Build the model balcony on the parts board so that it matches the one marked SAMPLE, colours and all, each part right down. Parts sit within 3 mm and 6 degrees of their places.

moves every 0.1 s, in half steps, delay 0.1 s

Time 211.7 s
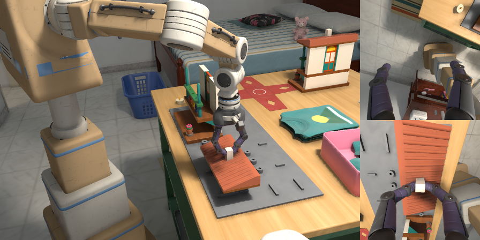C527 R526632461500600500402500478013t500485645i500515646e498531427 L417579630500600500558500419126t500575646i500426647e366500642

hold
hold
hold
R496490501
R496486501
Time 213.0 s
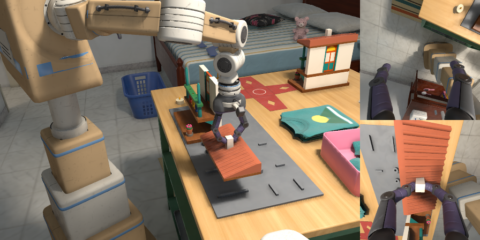C527 R526619462500600500402500478013t500485645i500515646e496526424 L417579630500600500558500419126t500575646i500426647e366500642

R500452506
R499452509
R499452509e503478509
R501452508
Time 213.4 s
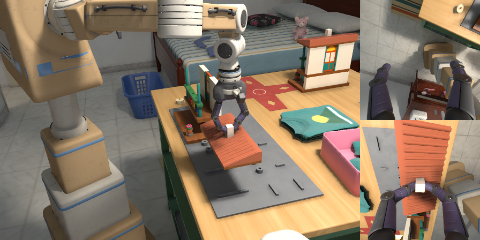C527 R526611463500600500402500478013t500485645i500515646e496523424 L417579630500600500558500419126t500575646i500426647e366500642

R501452508e505470513
R501452510
R502452512e507466519
R503454514
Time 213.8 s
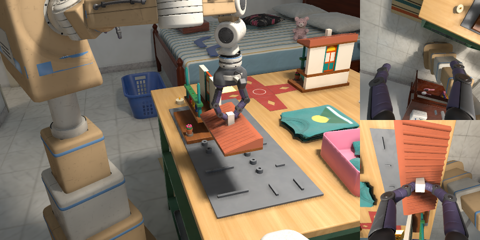C527 R527602465500600500402500478013t500485645i500515646e496517425 L417579630500600500558500419126t500575646i500426647e366500642

R503454516e506464523
R502456518
R501456521e505466526
R498456524
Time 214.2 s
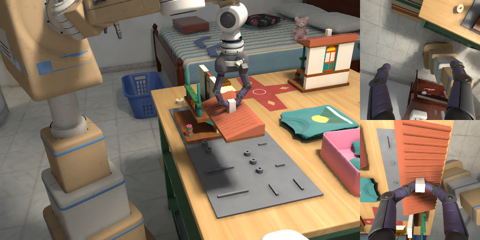C527 R529593468500600500402500478013t500485645i500515646e497511429 L417579630499600500558500419126t500575646i500426647e366500642

R497458527e504466528
R495462529
R497464533e502464535
R495466534
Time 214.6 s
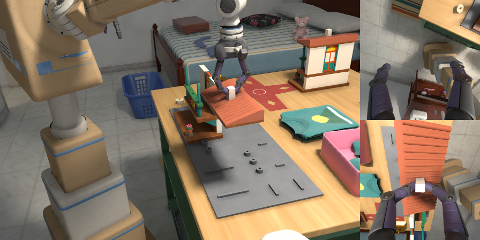C527 R528586474500600500402500478013t500485645i500515646e497505434 L417579630500600500558500419126t500575646i500426647e366500642

R494468536
R492470539e503470537
R491474539
R491478539e501474540
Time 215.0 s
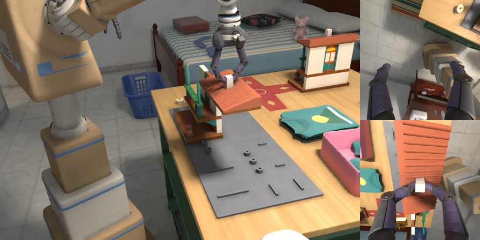C527 R528580483500600499402500478013t500485645i500515646e497499440 L417578630500600500558500419126t500575646i500426647e366500642

R491484541
R491486541
R489490542
R489492542
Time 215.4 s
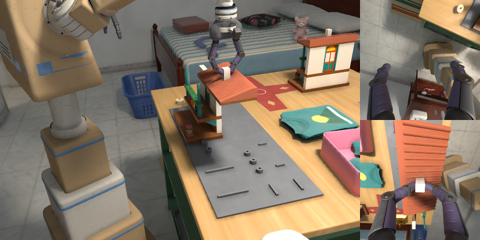C527 R527578490500600499402500478013t500485645i500515646e498496448 L417579630500600500558500419126t500575646i500426647e366500642

R489494542
R489494542
R487496543
R487494543
